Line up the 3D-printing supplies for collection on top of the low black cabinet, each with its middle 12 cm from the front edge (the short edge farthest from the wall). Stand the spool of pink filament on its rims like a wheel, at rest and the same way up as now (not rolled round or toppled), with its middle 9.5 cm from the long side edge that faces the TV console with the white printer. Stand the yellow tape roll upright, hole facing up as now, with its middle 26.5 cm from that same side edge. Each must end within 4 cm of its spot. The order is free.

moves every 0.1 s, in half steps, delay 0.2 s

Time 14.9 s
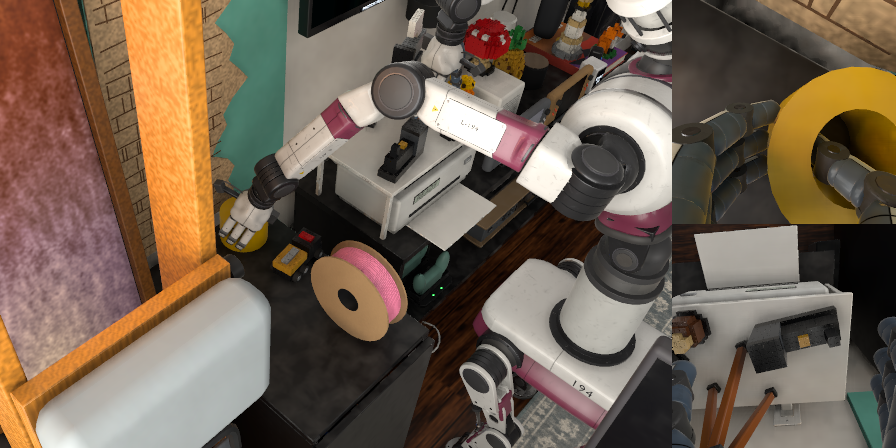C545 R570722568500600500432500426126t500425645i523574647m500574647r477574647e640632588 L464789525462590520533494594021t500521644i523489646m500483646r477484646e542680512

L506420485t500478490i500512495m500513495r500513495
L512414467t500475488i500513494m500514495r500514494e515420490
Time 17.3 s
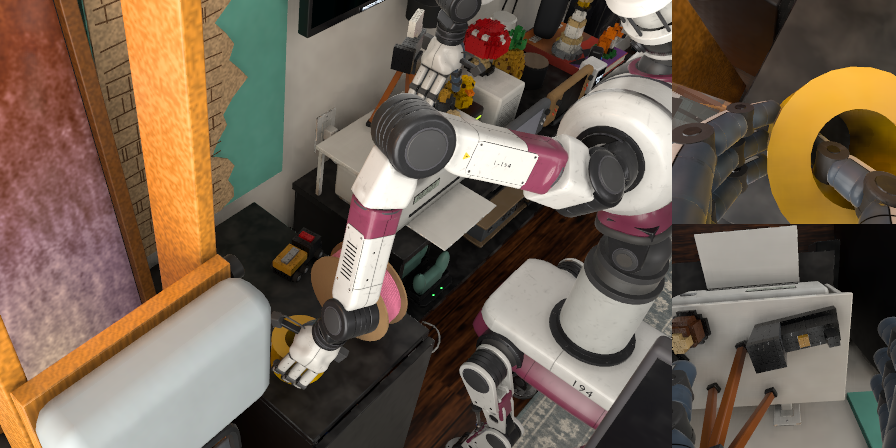C545 R570722568500600500432500426126t500425645i523574647m500574647r477574647e640632588 L499783436462590520533493594020t500520644i523489646m500483646r477484646e537656448

hold
L500508500
L500518500
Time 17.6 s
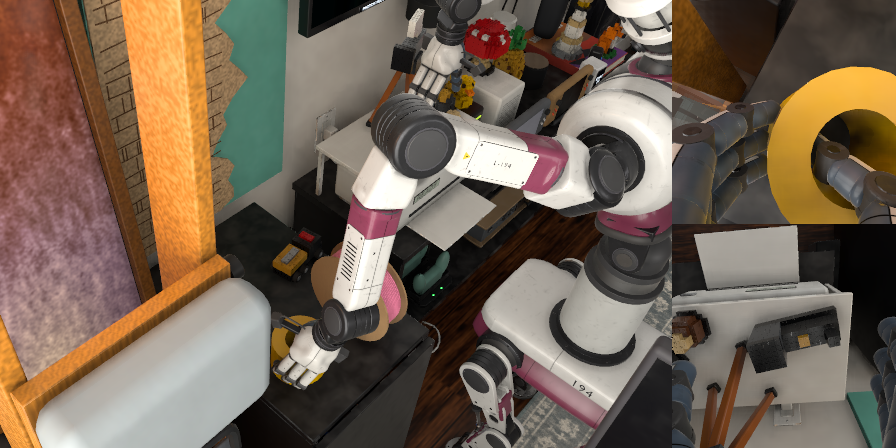C545 R570722568500600500432500426126t500425645i523574647m500574647r477574647e640632588 L499783436462590520533493594020t500520644i523489646m500483646r477484646e537656448

L502526500
L500528500
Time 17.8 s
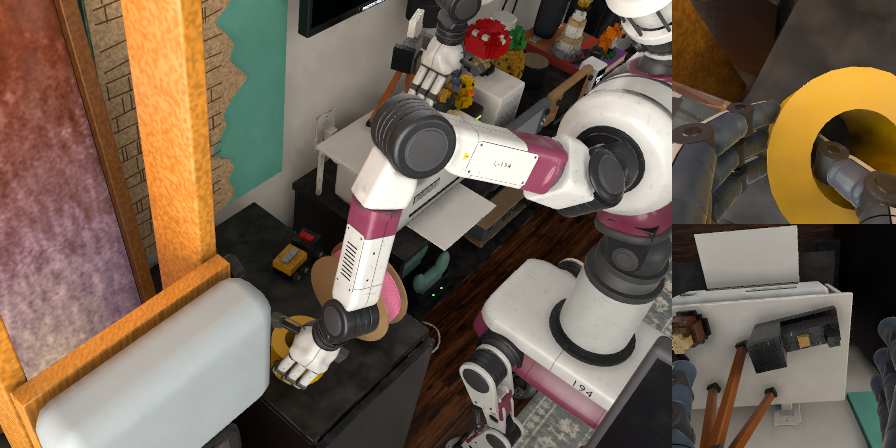C545 R570722568500600500432500426126t500425645i523574647m500574647r477574647e640632588 L499783436462590520533493594020t500520644i523489646m500483646r477484646e537656448

L500522500
L502514500
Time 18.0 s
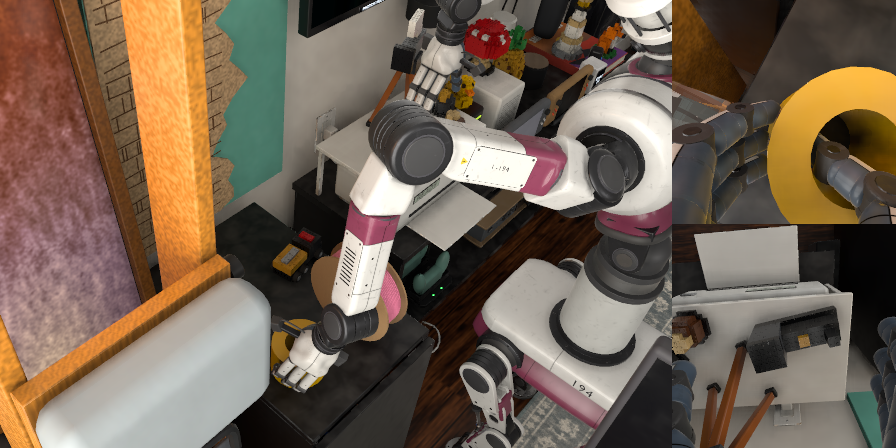C545 R570722568500600500432500426126t500425645i523574647m500574647r477574647e640632588 L499786436462590520533493594020t500520644i523489646m500483646r477484646e536659447

L502506500
hold
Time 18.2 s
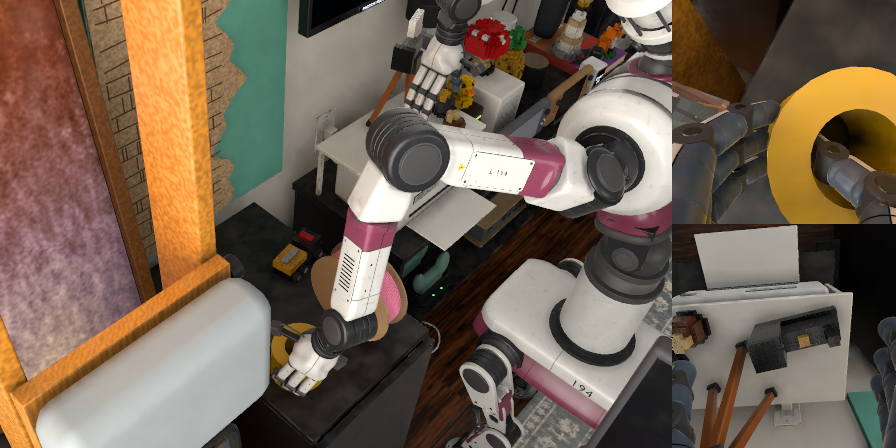C545 R570722568500600500432500426126t500425645i523574647m500574647r477574647e640632588 L499789436462590520533493594020t500520644i523489646m500483646r477484646e535661446

L500500500
hold
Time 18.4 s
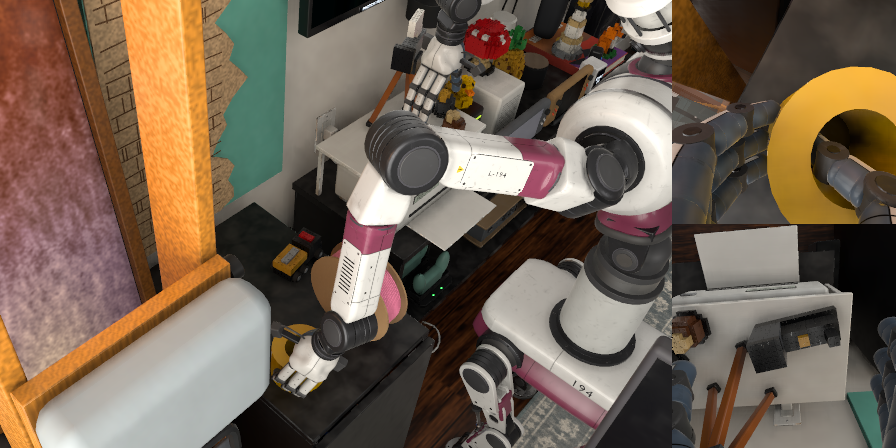C545 R570722568500600500432500426126t500425645i523574647m500574647r477574647e640632588 L499790436462590520533493594020t500520644i523489646m500483646r477484646e535662446

hold
Lt500486494i500508497m500508497r500508497
L500498500t500499500i500501500m500501500r500501500
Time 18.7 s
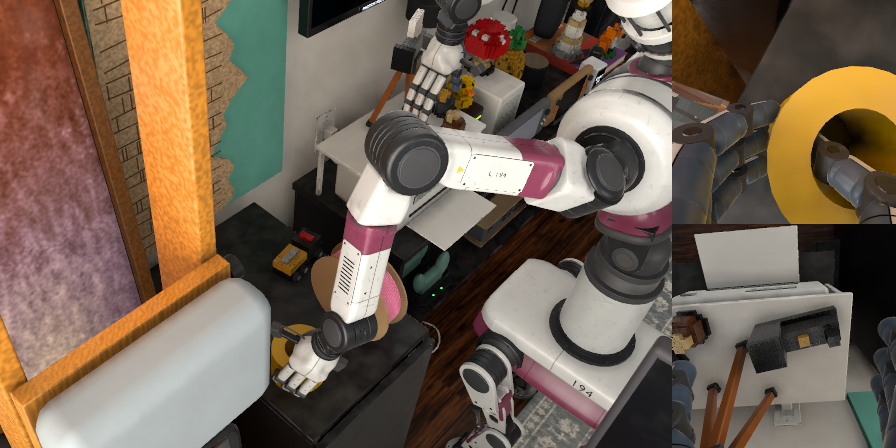C545 R570722568500600500432500426126t500425645i523574647m500574647r477574647e640632588 L499790436462590520533493594020t500521644i523489646m500483646r477484646e535662446

L500496500t500502500i500499500m500499500r500499500
Lt500502500i500497500m500497500r500497500
L500496500t500503500i500496500m500496500r500496500
L500494500t500507500i500487500m500492500r500490500
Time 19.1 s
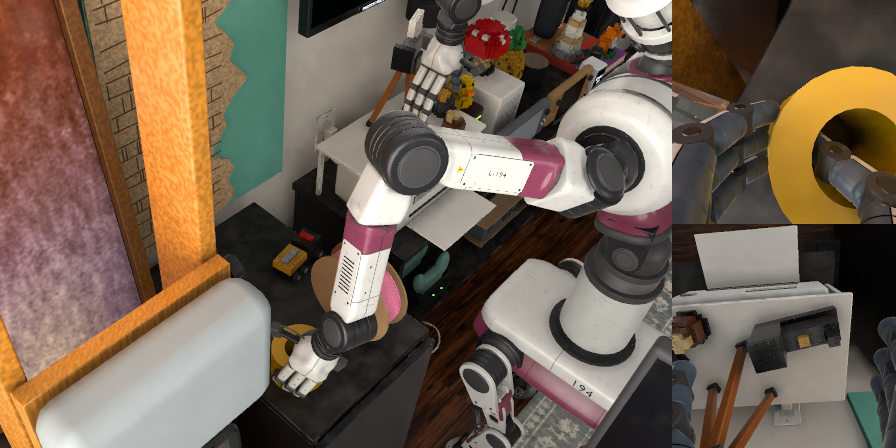C545 R570722568500600500432500426126t500425645i523574647m500574647r477574647e640632588 L499790436462590520533493594023t500523645i523488647m500482647r477484647e535662446

L500484500t500517500i500480500m500484500r500483500
L500472500t500523500i500475500m500478500r500477500
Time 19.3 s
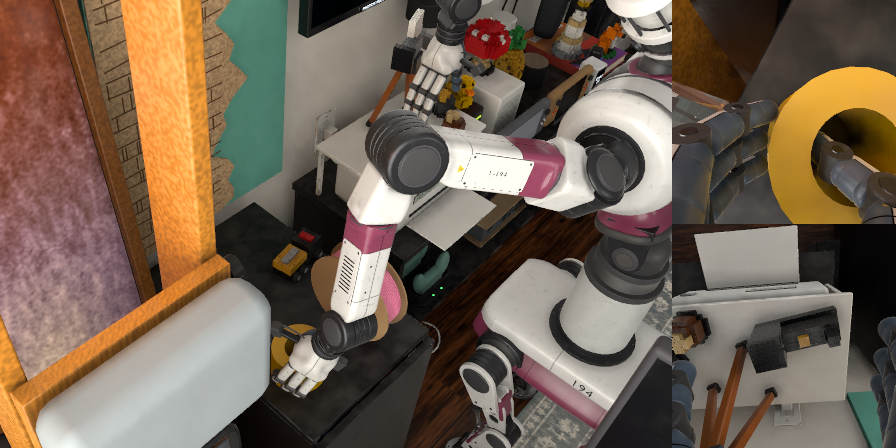C545 R570722568500600500432500426126t500425645i523574647m500574647r477574647e640632588 L499789436462590520533493594026t500524645i523486647m500480646r477482647e535661446

L500454500t500527500i500474500m500473500r500473500
L500438500t500528500i500470500m500472500r500472500
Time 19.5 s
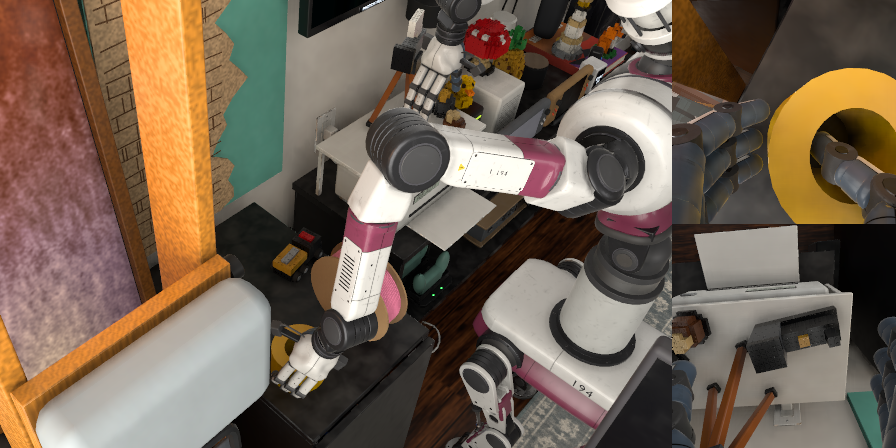C545 R570722568500600500432500426126t500425645i523574647m500574647r477574647e640632588 L499788435462590520533493594037t500529645i523477647m500474647r477475647e536660447

L500420500t500530500i500471500m500471500r500473500
L500412500t500522500i500477500m500480500r500480500e524436547
